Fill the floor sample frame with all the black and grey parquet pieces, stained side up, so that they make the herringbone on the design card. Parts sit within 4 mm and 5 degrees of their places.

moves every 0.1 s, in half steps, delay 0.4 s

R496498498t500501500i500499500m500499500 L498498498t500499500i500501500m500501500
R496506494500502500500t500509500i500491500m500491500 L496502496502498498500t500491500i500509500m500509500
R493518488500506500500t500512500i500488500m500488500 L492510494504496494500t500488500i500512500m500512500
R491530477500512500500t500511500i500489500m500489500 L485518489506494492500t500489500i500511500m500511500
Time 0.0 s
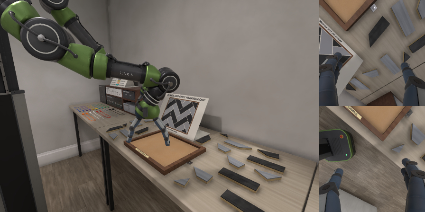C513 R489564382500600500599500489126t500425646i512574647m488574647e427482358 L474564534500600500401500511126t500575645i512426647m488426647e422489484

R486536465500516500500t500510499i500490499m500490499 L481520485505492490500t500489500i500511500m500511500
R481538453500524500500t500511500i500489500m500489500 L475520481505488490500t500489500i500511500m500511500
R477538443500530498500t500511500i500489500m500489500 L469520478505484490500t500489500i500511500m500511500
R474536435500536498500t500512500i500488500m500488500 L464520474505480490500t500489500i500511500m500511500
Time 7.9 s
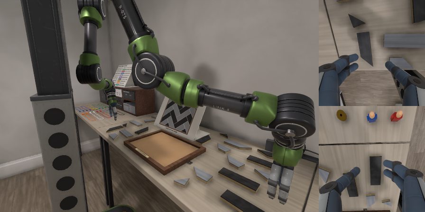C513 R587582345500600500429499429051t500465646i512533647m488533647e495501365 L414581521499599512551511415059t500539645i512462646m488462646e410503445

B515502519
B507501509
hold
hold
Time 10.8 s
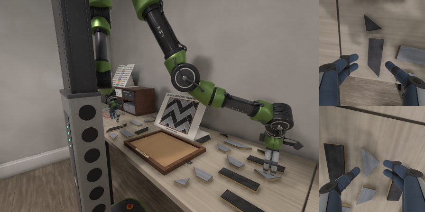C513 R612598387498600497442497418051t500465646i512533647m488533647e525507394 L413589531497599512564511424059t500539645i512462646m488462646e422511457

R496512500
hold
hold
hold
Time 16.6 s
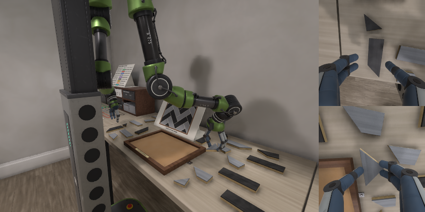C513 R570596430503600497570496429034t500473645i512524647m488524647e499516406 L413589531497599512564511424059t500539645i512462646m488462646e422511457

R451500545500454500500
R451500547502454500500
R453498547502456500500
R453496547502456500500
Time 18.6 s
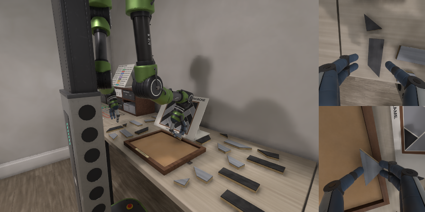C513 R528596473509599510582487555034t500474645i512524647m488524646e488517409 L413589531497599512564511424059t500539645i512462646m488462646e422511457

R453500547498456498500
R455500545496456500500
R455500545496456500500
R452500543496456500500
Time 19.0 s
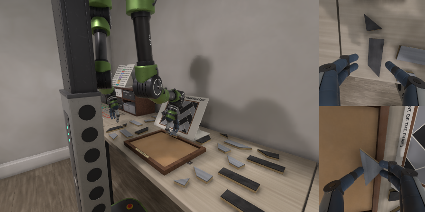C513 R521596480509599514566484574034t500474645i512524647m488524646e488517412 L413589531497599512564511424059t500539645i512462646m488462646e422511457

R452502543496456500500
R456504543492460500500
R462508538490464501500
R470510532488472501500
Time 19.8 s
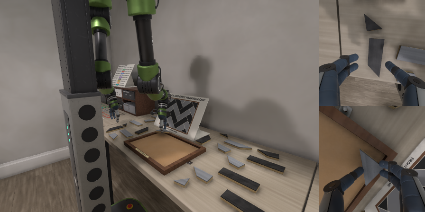C513 R504598497502599510517490598033t500474645i512524647m488524646e489514427 L412589531497599512564511424059t500539645i512462646m488462646e422511457

R498498498
hold
hold
hold
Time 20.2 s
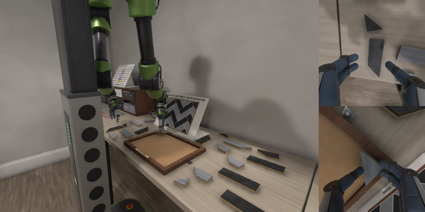C513 R502599500500600504509496600033t500474645i512524647m488524646e489511436 L413589532497599512564511424059t500539645i512462646m488462646e422511457

hold
R500500498
R502500496
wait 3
R500500498
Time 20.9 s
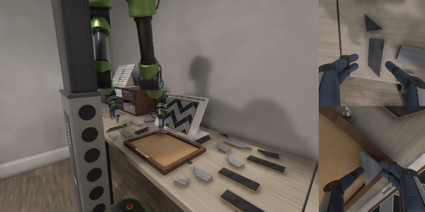C513 R502599500500600503509497600033t500474645i512524647m488524646e489511437 L413589532497599512564511424059t500539645i512462646m488462646e422511457

R500502500
R500506502
R498506504
R498506504
R498504504
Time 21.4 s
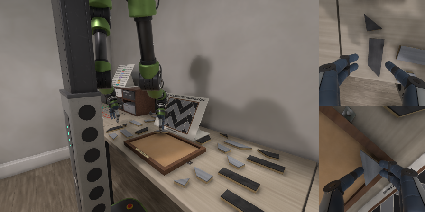C513 R502599499500600503509497600033t500474645i512524647m488524646e489511436 L413589532497599512564511424059t500539645i512462646m488462646e422511457

hold
R500500500
hold
R500500496
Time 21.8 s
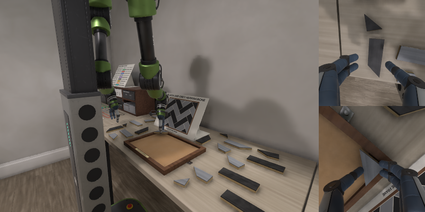C513 R502600500500600503509497600033t500474645i512524647m488524646e490511438 L413589532497599512564511424059t500539645i512462646m488462646e422511457

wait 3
R500500500
R500500502502500498500
R500502504
R500502504
hold
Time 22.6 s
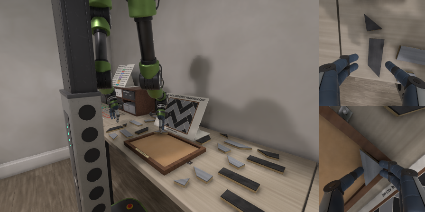C513 R502601501500600503509497600033t500474645i512524647m488524646e490510439 L413589531497599512564511424059t500539645i512462646m488462646e422511457

hold
hold
Rt500504499i500496499m500497499
Rt500501500i500499500m500500501
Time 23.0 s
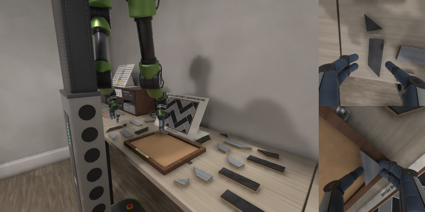C513 R502601501501600503509497600033t500473645i512524646m488524646e490510439 L413589532497599512564511424059t500539645i512462646m488462646e422511457

Rt500499500i500502500m500502500
Rt500498500i500503500m500503500
Rt500497500i500504500m500504500
hold
Rt500499500i500503500m500503500
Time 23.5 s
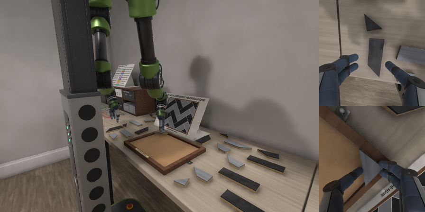C513 R502601502501600504509496600035t500472645i512524646m488524647e490510439 L412589531497599512564511424059t500539645i512462646m488462646e422511457

Rt500501500i500503500m500503500
Rt500501500
Rm500502500
hold
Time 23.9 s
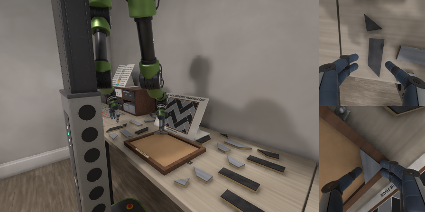C513 R502601502501600504509496600040t500469645i512527646m488527646e490510439 L412589532497599512564511424059t500539645i512462646m488462646e422511457

hold
R500496498498500502500t500492500i500511500m500511500
R498490498t500491500i500514500m500513500
R498484498504500500500i500510500m500509500
R498478496512500497500i500503500m500502500
R499474490516504497500i500499500
R503472486518508497500
R509478479518516499500m500499500
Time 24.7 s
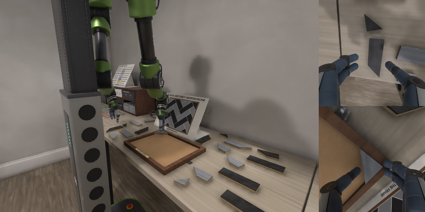C513 R502601502500600503509497600050t500467645i512533646m488534646e490510440 L412589532497599512564511424059t500539645i512462646m488462646e422511457

R514486473516522499500i500499500
R522494467510530501500
R526498464504534502500
R530498460502540504500
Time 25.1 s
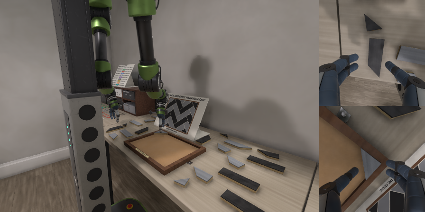C513 R502597501501600509510490599061t500461645i512539646m488539646e489513432 L412589532497599512564511424059t500539645i512462646m488462646e422511457

R532498458500542504500
R531498456500544504500
R534496458500544504500
R534496460500546504500
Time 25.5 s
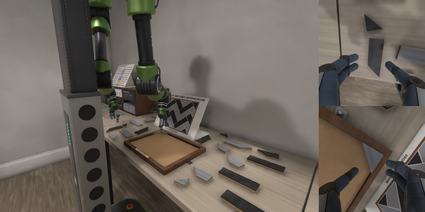C513 R506595496504598517527482595060t500461645i512539646m488539646e488515422 L412589531497599512564511424059t500539645i512462646m488462646e422511457

R534498460498546506500
R534500462496546506500
R536500464496544506500
R538500466496544504500
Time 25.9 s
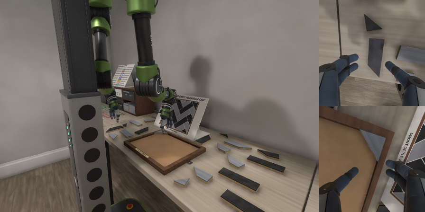C513 R512595489506598516551483584060t500461645i512539646m488539646e488516416 L413589531497599512564511424059t500539645i512462646m488462646e422511457

R538500466496544504500
R536500466496544506500
R536500466494546506500
R536500466494546506500
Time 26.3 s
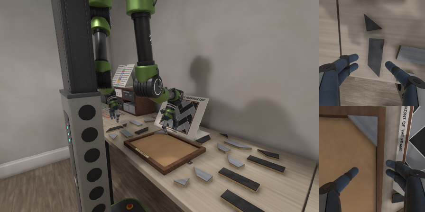C513 R517594483506599514571486569060t500461645i512539646m488539646e488517413 L413589531497599512564511424059t500539645i512462646m488462646e422511457

R538500468492546506500
R538500472492544508500
R539500474492544508500
R541500476492544506500
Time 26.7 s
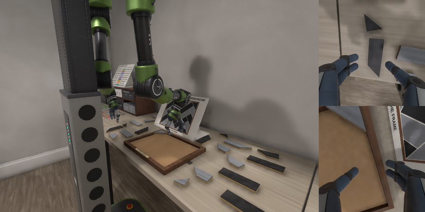C513 R525595476506599509589491545060t500461645i512539646m488539646e489517411 L413589531497599512564511424059t500539645i512462646m488462646e422511457

R541498476494544506500
R541498476496546504500
R541498474498546502500
R541498476498546500500
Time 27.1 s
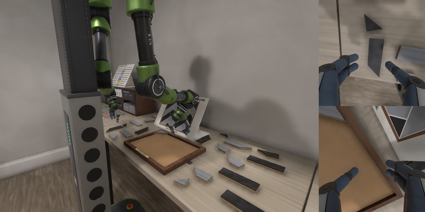C513 R531595472503600504598496522060t500461645i512539646m488539646e491517412 L413589531497599512564511424059t500539645i512462646m488462646e422511457

R541498478500544500500
R541498480500544498500
R537498482500542498500
R525498488500530498500
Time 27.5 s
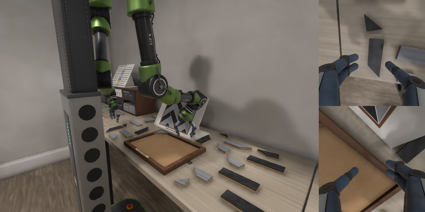C513 R539595467499600500600501490060t500461645i512539646m488539646e493516412 L413589531497599512564511424059t500539645i512462646m488462646e422511457

R512500493
hold
hold
hold
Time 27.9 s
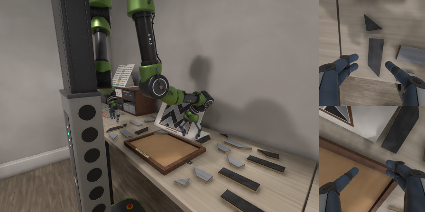C513 R547595463499600500593501464060t500461645i512539646m488539646e494516411 L413589531497599512564511424059t500539645i512462646m488462646e422511457

hold
hold
R498498500
L498498498
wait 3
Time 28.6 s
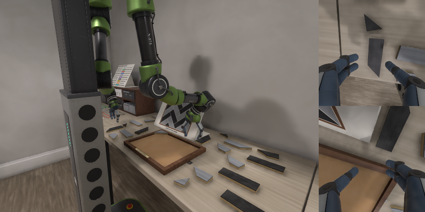C513 R548595462500600500591500458060t500461645i512539646m488539646e494516411 L413589531497599512564511424059t500539645i512462646m488462646e422511457

R514498493500516500500
R529498488500532500500
R539498484500542500500
R541498484500544500500
R541498484500544500500
R543500485500546500500
R545500487500546500500
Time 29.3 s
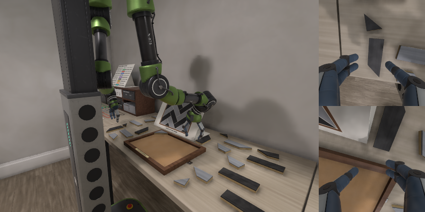C513 R550595462500600500588500453060t500461645i512539646m488539646e494516411 L413589531497599512564511424059t500539645i512462646m488462646e422511457

R545500489500546498500
R545500487500544498500
R545502487500544498500
R545500489500546500500
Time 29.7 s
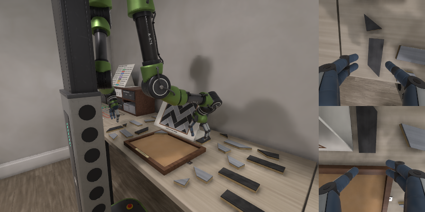C513 R557595459499600500573500431060t500461645i512539646m488539646e496516410 L413589531497599512564511424059t500539645i512462646m488462646e422511457

R548498491500546500500
R548496493500546498500
R546496493500544498500 L498502498498500500500
R546498493500544498500 L498504498
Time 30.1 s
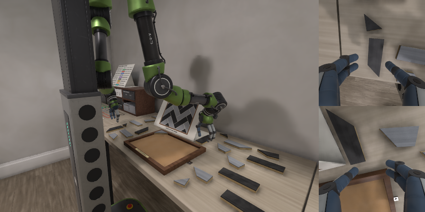C513 R567595457499600500548500412060t500461645i512539646m488539646e499516410 L413589531497599512564511424059t500539645i512462646m488462646e422511457

R546498493500544498500 L498506498496500498500
R548498497500546498500 L498508498
R546500497500546500500 L498512498496498498500
R546500499500544500500 L498514496
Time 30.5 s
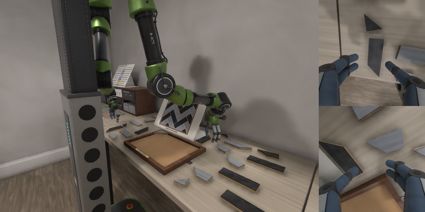C513 R576595456499600500521500402060t500461645i512539646m488539646e501515411 L413589531497599511564511424059t500539645i512462646m488462646e422511457

R548498501500544498500 L498516496
R550498501500544498500 L498516496496500498500
R550498501500546498500 L498516498
R550498503500546498500 L496516498494498498500
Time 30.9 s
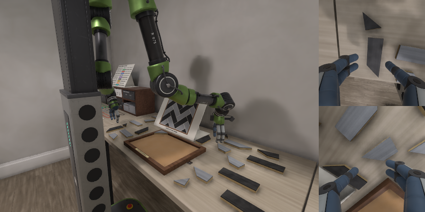C513 R583595455499600500496500400060t500461645i512539646m488539646e505514411 L413590531498600510564509424059t500539645i512462646m488462646e422511458

R550498505500546498500 L496516496494498498500
R551498507500544498500 L496516496494498498500
R551498507500544500500 L496516496494500498500
R549498509500542500500 L498514496494500498500
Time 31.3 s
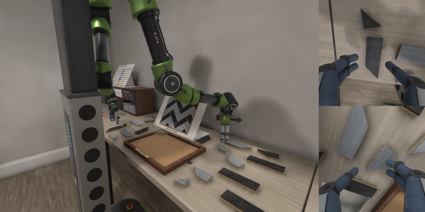C513 R593595455499600500466500406060t500461645i512539646m488539646e509513413 L412594530498600507565506424059t500539645i512462646m488462646e422512460

R547498507500540500500 L498514496494498498500
R541498508500536498500 L498512496
R535496508498530498500 L498510496
R524498507498522498500 L498506496
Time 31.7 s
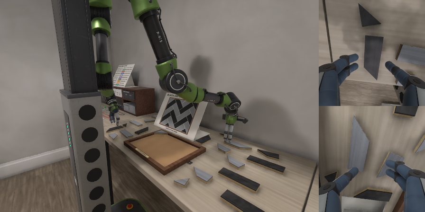C513 R603595456499600500441500419060t500461645i512539646m488539646e515511415 L412597530499600503565503424059t500539645i512462646m488462646e422513462

R516498505500514498500 L498504498
R508498502500508500500 L498502498
hold
R498498500
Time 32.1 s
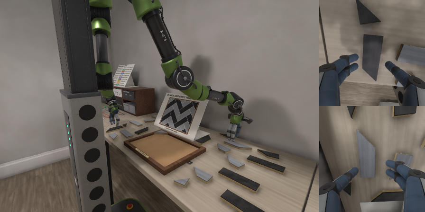C513 R611595458499600500424499435060t500461645i512539646m488539646e522508418 L412599529500600501566501425059t500539645i512462646m488462646e422513464

hold
hold
L498504500
L498508502
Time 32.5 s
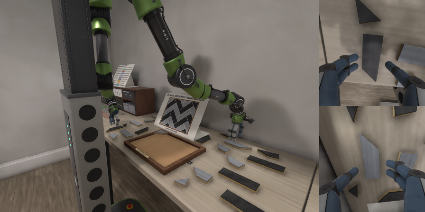C513 R613595458499600500420499440060t500461645i512539646m488539646e524507420 L412599529500600501566501425059t500539645i512462646m488462646e422513464

L496514502498500500500
L496518502
L496522502
L498522500
L498518500
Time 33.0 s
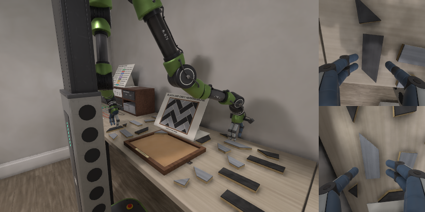C513 R613595458499600500420499440060t500461645i512539646m488539646e524507420 L412600529500600501566501425059t500539645i512462646m488462646e421513464

L498512500
hold
hold
hold
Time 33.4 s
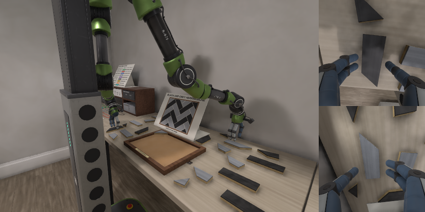C513 R613595458499600500420499440060t500461645i512539646m488539646e524507420 L412604529500600500566500425059t500539645i512462646m488462646e421514467

Lt500496500i500504500m500504500
Lt500495500i500505500m500505500
hold
Lt500495500i500505500m500505500
Lt500495500i500505500m500505500
Li500505500m500505500
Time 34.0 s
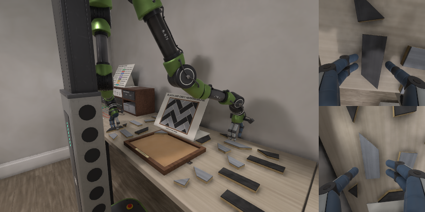C513 R613595458499600500420499440060t500461645i512539646m488539646e524507420 L412605530500600500566500425058t500538645i512463646m488463646e421514467

Lt500496500i500505500m500505500
Lt500499500i500501500m500501500
Lt500496499i500503499m500503499
Lt500492498i500505499m500505499
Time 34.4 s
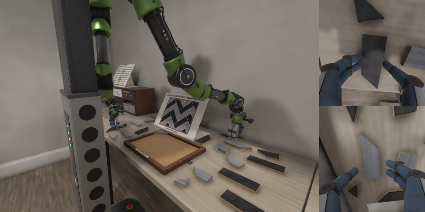C513 R613595458499600500420499440060t500461645i512539646m488539646e524507420 L412605530500600500566500425046t500532645i512469647m488469647e421514467

Lt500491498i500506499m500506499
Li500506499m500507499
Lt500496499i500504499m500504499
hold
Lm500504499
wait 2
L498494498
L498488498
L500476498
L502466498500502498500t500496500i500503500m500503500
L508460500502504500500t500496500i500504500m500503500
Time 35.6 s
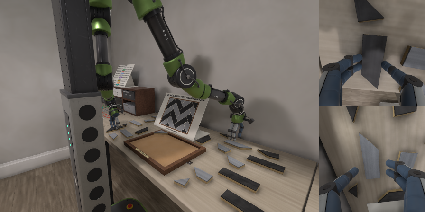C513 R613595458499600500420499440060t500461645i512539646m488539646e524507420 L412605530500600500566500425041t500530645i512471646m488471646e421514467

L520460497504506500500t500500502i500501501m500501501
L536466496504508500500t500498502i500503501m500503501
L554474493502512500500t500498501i500503501m500503501
L574486490498518498500t500495500i500504500m500505500
